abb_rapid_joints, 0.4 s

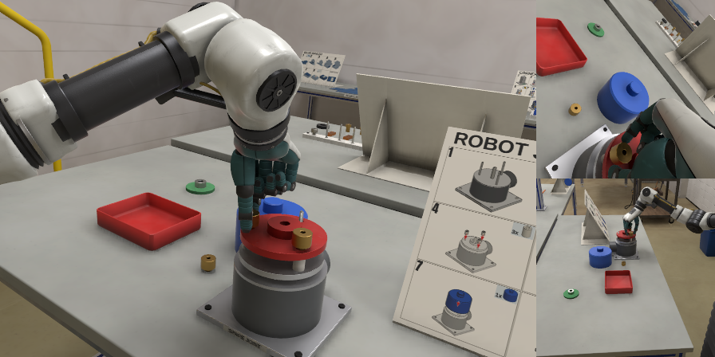R joints 43 57 67 71 -89 -43, 494 -584 151, 0 0 -100, 89 45 0, 17, tips 15 24 124, 15 70 125, 7 43 71, -10 40 63, -21 39 58. Torso joints 335. Base. Camera 79 -900 387, 77 54 -33, 60 -80 8
MoveAbsJ [42.7,56.8,66.5,71.3,-88.7,-42.9], vmax, fine, tool0;
g_MoveTo 17.3;
Set_thumb [15.2,24.0,124.4];
Set_index [14.8,69.7,125.1];
Set_middle [6.6,43.0,70.8];
Set_ring [-9.9,40.0,62.5];
Set_little [-21.2,39.2,58.0];
Set_torso [335.2];
Set_base [0.0,0.0,0.0];

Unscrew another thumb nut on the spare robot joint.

MoveAbsJ [23.3,62.9,87.9,57.0,-73.1,7.7], vmax, fine, tool0;
g_MoveTo 17.6;
Set_thumb [15.6,24.3,124.4];
Set_index [15.2,68.9,125.0];
Set_middle [6.6,43.2,73.7];
Set_ring [-9.9,39.9,65.8];
Set_little [-21.3,39.3,59.6];
Set_base [-0.1,0.1,0.0];
